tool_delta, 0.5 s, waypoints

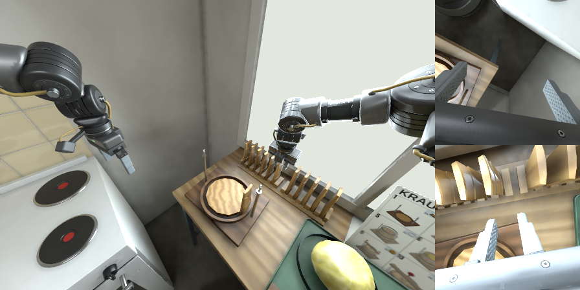R 282 471 453, 18 97 18, 71 0 -71, 30. L -325 342 338, 0 100 0, -87 0 50, 110. Base. Camera 683, 0 62 79, 100 0 0

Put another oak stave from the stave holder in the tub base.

R563565523499501504500 L500500500 B500500500
